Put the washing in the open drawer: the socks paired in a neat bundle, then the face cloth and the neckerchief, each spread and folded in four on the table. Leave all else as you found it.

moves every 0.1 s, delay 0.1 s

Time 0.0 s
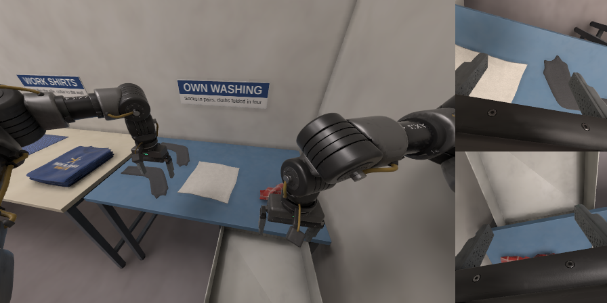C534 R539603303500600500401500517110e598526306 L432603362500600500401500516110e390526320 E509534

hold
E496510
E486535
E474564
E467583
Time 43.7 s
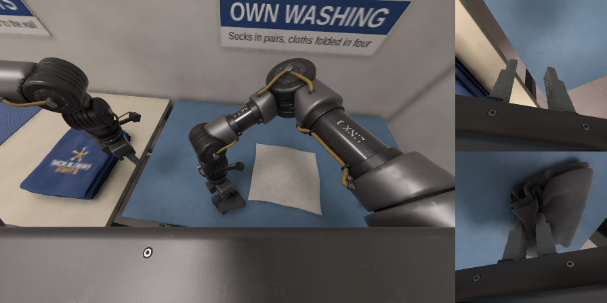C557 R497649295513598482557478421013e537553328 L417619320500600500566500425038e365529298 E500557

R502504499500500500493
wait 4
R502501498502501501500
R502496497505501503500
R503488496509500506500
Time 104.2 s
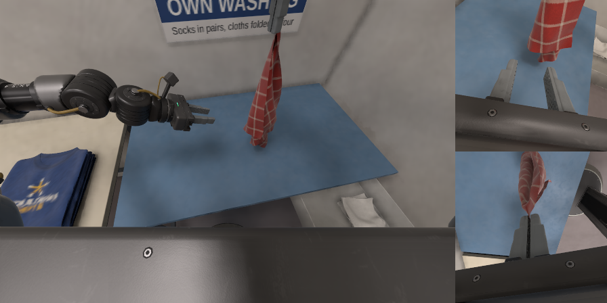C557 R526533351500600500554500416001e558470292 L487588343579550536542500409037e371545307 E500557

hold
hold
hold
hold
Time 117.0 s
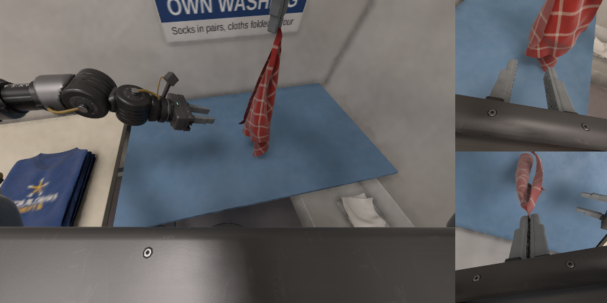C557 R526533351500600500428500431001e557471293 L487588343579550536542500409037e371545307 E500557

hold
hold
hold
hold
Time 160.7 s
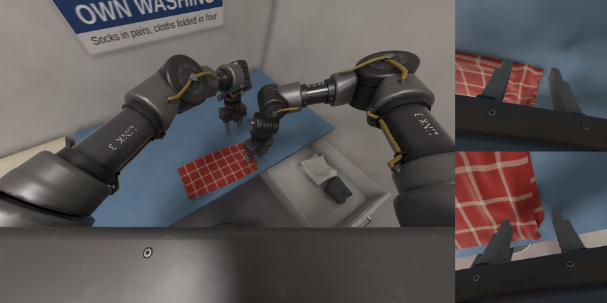C557 R529646335497600499588504547053e586550330 L507638368505598482590503543049e474549324 E500557

R501517501
R500511500500500500500
R500506499
R499503500
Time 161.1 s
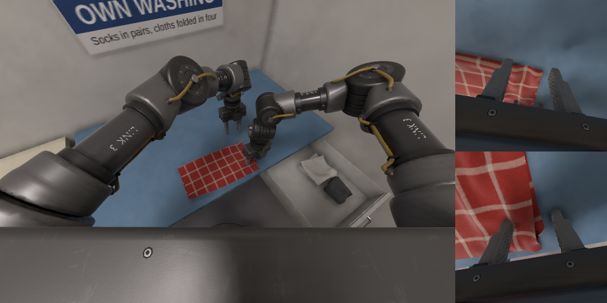C557 R529652336497600499588503547053e585555331 L507638369505598481590503543049e474550325 E500557

R499503500500500500495
R498503499
R497503498499500501487
R496503497
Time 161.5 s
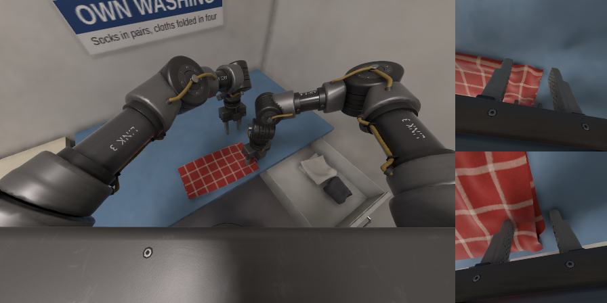C557 R529652336498600499588503547042e584555331 L507638369505598482590503543049e474550325 E500557

R496503497500500501492
R494503496
R495503497499500501492
R494503497
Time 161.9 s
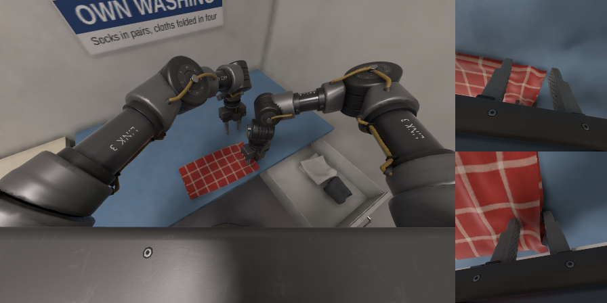C557 R527652335497600499588504547026e584556331 L507638369505598481590503543049e474550325 E500557

R496503497499500501493
R494503497
R496503497500500501492
R495503497
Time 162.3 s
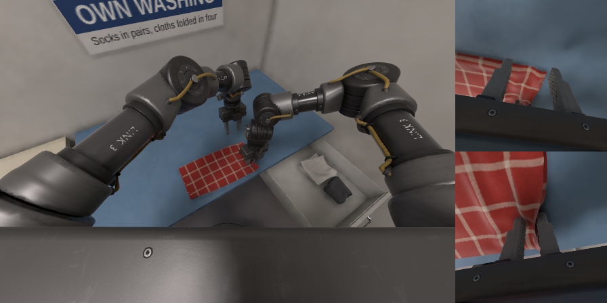C557 R526652334495600498588505547012e583556331 L507638369505598482590503543049e474550325 E500557

R496503497500500501495e496499501
R495503497500500501495e495499501
R496503497e498503500
R497503497e498503500
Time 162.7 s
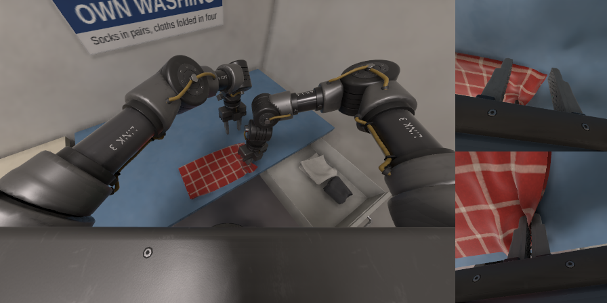C557 R524652333495600498588506547003e582555331 L507638369505598482590503543049e474550325 E500557

Re499502500
hold
hold
R500502500502500501500 L501500500
R500501500504500503500 L502500498
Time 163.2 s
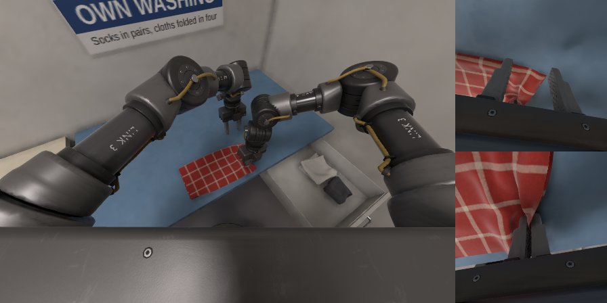C557 R524652333494600498588506547003e582555331 L507638369505598481590503543049e474550325 E500557

R500499499508500504500 L504501496502501501500
R500498500512501506500 L507502494503501501500
R500497500514501507500 L510502492504501502500
R500497499514501507500 L512502489504500502500
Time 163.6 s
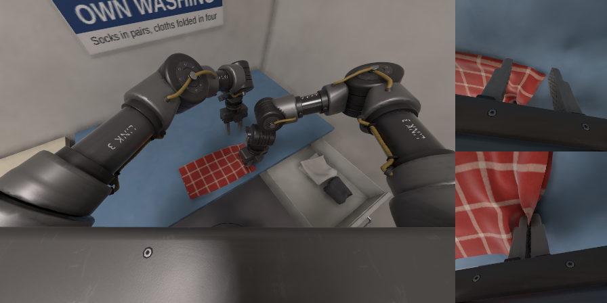C557 R524651333490599508588505548003e586556330 L509639367504599483591503542049e474549324 E500557

R500498499514500507500 L514502487505501502500
R500499500514500507500 L513502487505501502500
R500499500514500507500 L513503487505501503500
R500499500514501507500 L513503488505501503500
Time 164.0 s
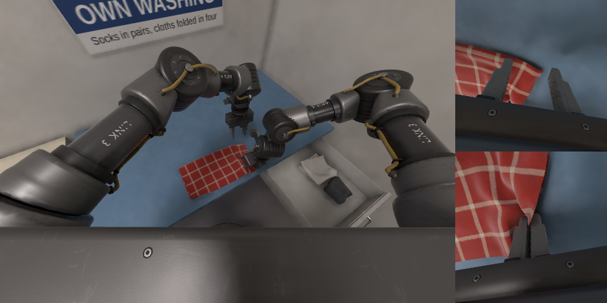C557 R524651333480594527587505548003e592559328 L514640363501599490591503541049e474546325 E500557

R500499500511501505500 L511502490504501502500e505502499
R500500500507500504500 L507501493e502505500
R499500500504500502500 L503502496501500500500
hold
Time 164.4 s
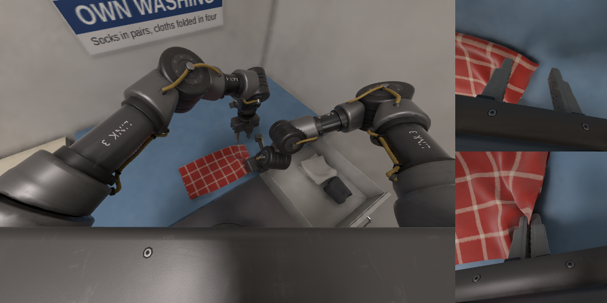C557 R524650333473587541587504548003e597565326 L518641359498600495591504540049e476547324 E500557

L500500500
R500501500
hold
hold
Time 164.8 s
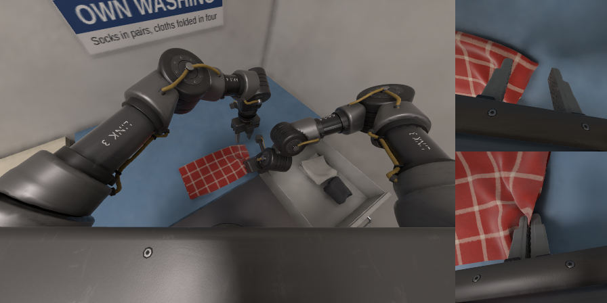C557 R524650333473586542588504548003e598566325 L519641358498600496591503540049e476547324 E500557

hold
L500503499499500500504
L501506497497500499500
L502510496495499498500
L502512495495499498497
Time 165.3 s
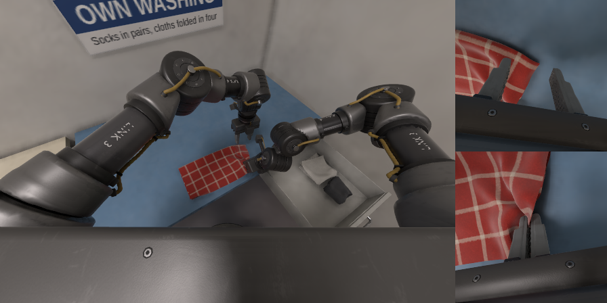C557 R524650333473586542588504548003e598566325 L519642358499600493591504541053e476548324 E500557

L503516493496499498500
L504518493497500498500
L503517495498500499500
L502513497
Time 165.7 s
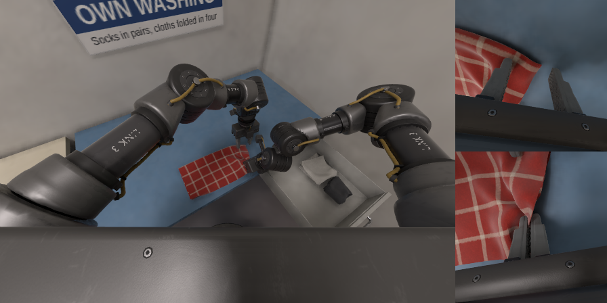C557 R524650333473586542588504548003e598566325 L520649355502599488591503541050e478554323 E500557

L501509499
L500506499
L500503500
L499503500500500500496
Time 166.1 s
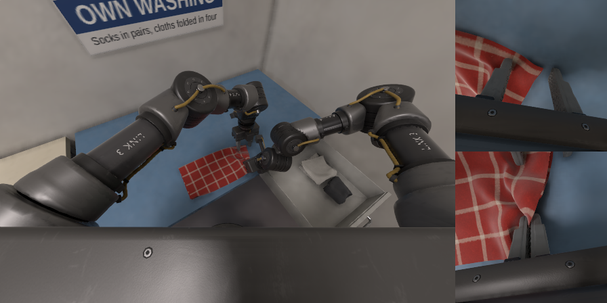C557 R524650333473586542588504548003e598566326 L521652355502599488591503541050e479557322 E500557

L498503499
L496503498500500501492
L495503498
L494503497499500502492
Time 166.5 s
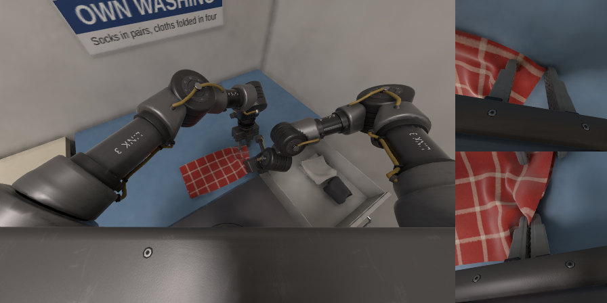C557 R524650333473586542588504548003e598566325 L520652355502599488591503541039e478556323 E500557

L493503497
L493503497499500501492
L492503497
L493503497499499501493
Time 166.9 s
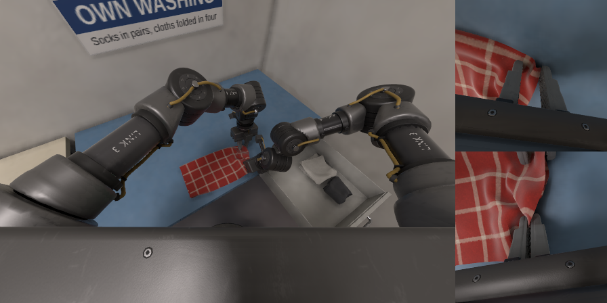C557 R524650333473586542588504548003e598566325 L519652354501599488591504541023e476556323 E500557

L494503497
L495503497499500501493
L495503498
L495503498499500501495
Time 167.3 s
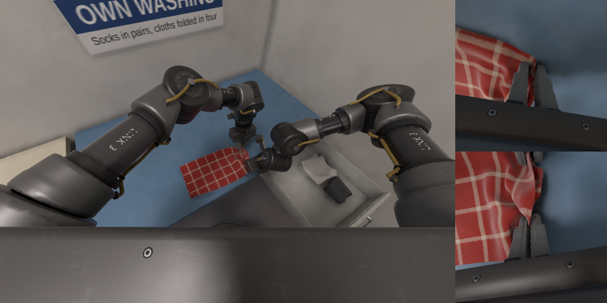C557 R524650333473586542588504548003e598566326 L517652353500599487591505541009e475555324 E500557

L495503498499500501495
L495503498
hold
hold
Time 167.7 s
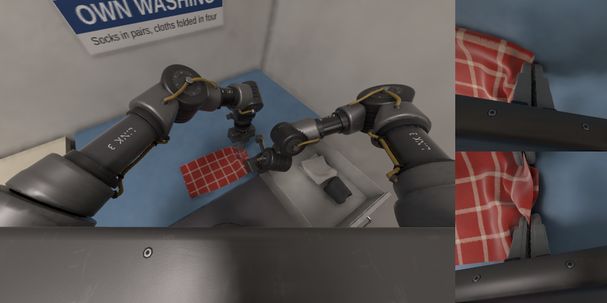C557 R524650333473586542588504548003e598566326 L515652352499599487591506541003e473555325 E500557

hold
R498496499499500499500 L496498499
R495491498498500499500 L493492498499500500500
R490484496496500498500 L489482498497499499500
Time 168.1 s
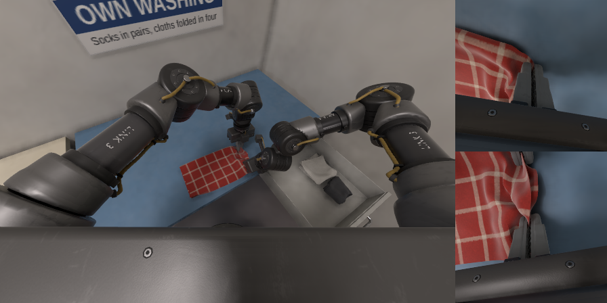C557 R523649332473587542588504548003e597565326 L514651352499599486591506541003e472554325 E500557

R486478494495500498500 L485474497496499498500
R483472491494501497500 L481468496496499497500
R480470489493501496500e459459511 L476467494496499497500
R474469486492501496500 L470467492495498498500
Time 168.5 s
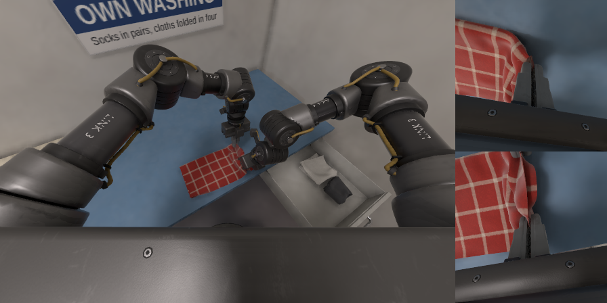C557 R518640330476590535588505547003e587555330 L508641351502598482591506542003e463547329 E500557

R468471483491501496500 L465469490494498498500
R462476480491501497500 L461474486494499499500
R459482478491500498500 L457480482494499499500
R457490476492500499500 L455489479494499500500e453489500
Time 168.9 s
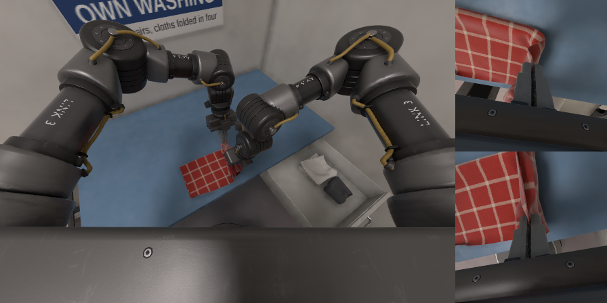C557 R505629323481595525589506546003e569540332 L494629346505597475590506543003e445539332 E500557

R456497476494500501500 L454498477495500502500
R456506476496500502500 L455507477497500503500
R459514478498499503500 L457515478498500503500
R462522480499499503500 L461522480498500503500
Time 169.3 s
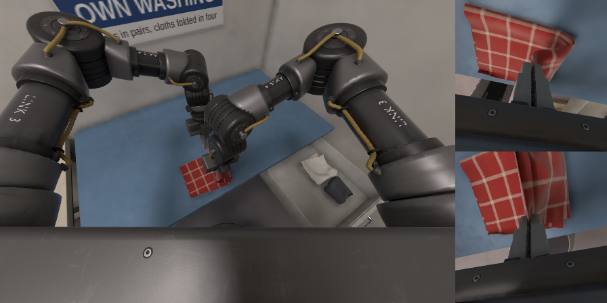C557 R487628313480596517589510545003e552539331 L477628337503595470590510543003e427535331 E500557

R468527482499499503500e469524494 L467526484498501503500
R476528486 L474528488
R482527489499500502500 L480528490499500502500
R486526492 L485526492
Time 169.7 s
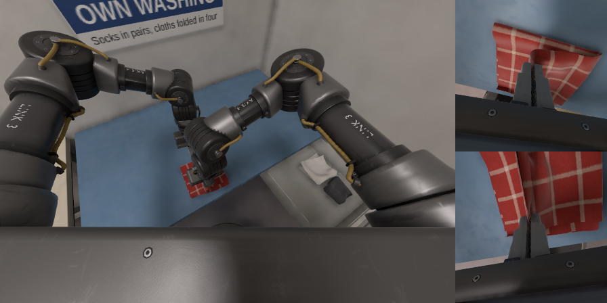C557 R475639307477596516588513546002e538549328 L464639331500595468590514542003e416542330 E500557

R488524494500500502500 L487522493
R491518495 L490517495500500501500
R495512497500500501516 L493511497500501501516
R496506498 L495506498
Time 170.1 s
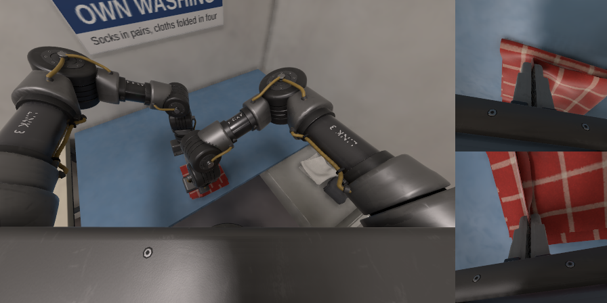C557 R471648304475596516588515545003e534557326 L459648328499595467589515542003e413548330 E500557

R495502498500500501529 L495502497500500500524
R494500497 L495500496
R494500497 L495500496
R496500498 L496500498
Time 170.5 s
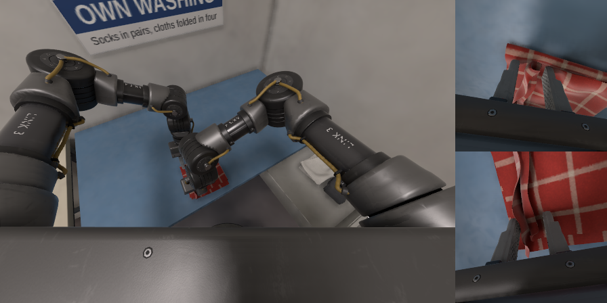C557 R468649303475596515588516545032e532559326 L457649327499595467589516542032e411549329 E500557

hold
hold
hold
hold
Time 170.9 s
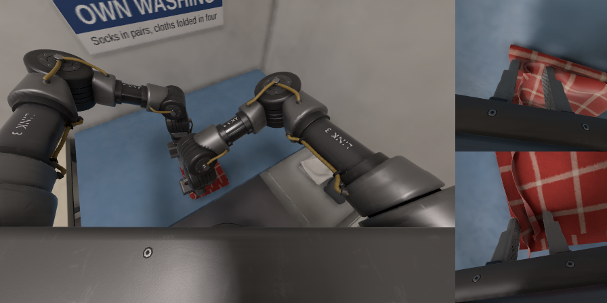C557 R468649303475595515588516545032e531559325 L456649327499595467589516542032e410549329 E500557

hold
R497500498 L496500498
R494499496 L492499496
R488498493 L484498494
R484494492 L479494493
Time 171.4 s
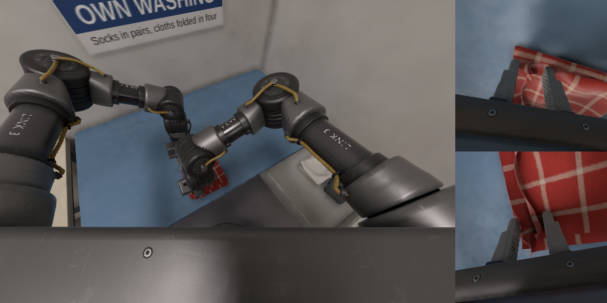C557 R466648302475595515588516545032e530559325 L454648326499595467589516542032e408549328 E500557

R487486493 L479485493
R496476496500500499512 L487476496500500500512
R510469500500500498500 L505470503502500500500e498475499
R524469505500500497524 L524469510503500500524
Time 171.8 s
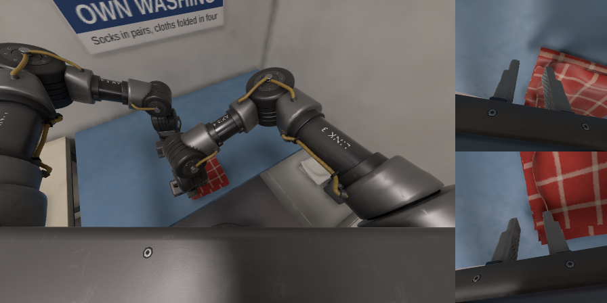C557 R463642300475596515588515545033e526555323 L448642324499595468589515542034e401545326 E500557

R541477512499500496500 L543477519505500499500
R553489517498500494510e540483515 L555489525506500499508
R559501519498500493500e541479513 L560501528507500498500
R557508518499500494500e541485511 L557507526507500498500
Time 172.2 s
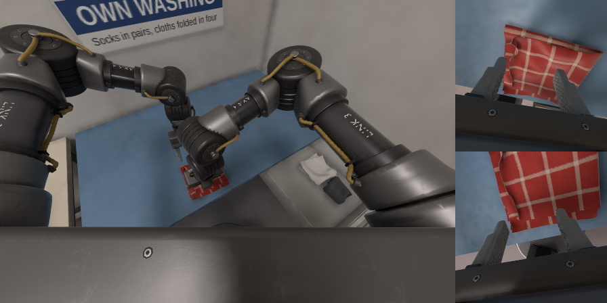C557 R479634305481597514589510545064e535547328 L465635332500597475590511543064e411539329 E500557

R544510514499500495500e534495508 L543510519506499498500
R529510509e523503505 L528508513
R514507504 L513506506502500499500
R504502502500500499500
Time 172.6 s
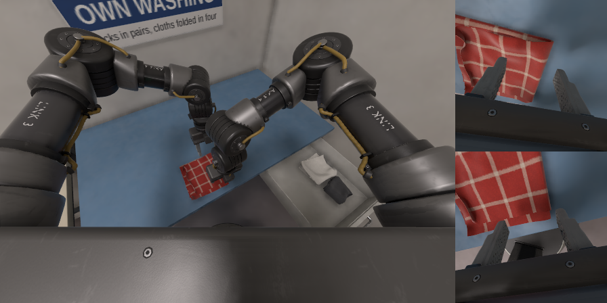C557 R495638310487598513589506545064e548543331 L481637339502598481589507544064e427541332 E500557

hold
hold
hold
R500505504502499501500 L501505501499498499500
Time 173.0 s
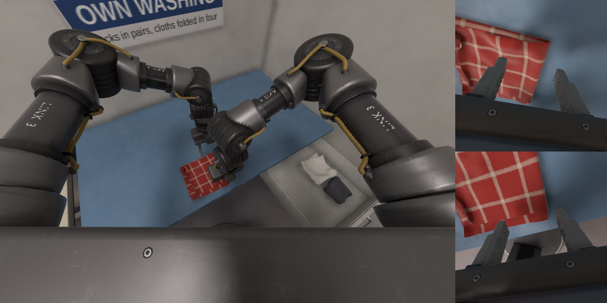C557 R496638310487598513589506545064e550543331 L481638339503598482590506544064e428542332 E500557

R499512509503497502500 L501512502497496498500
R499522510503496502500 L500522502497496498500
R499527508503497501500 L500528502497497499500
R500525504 L501526500
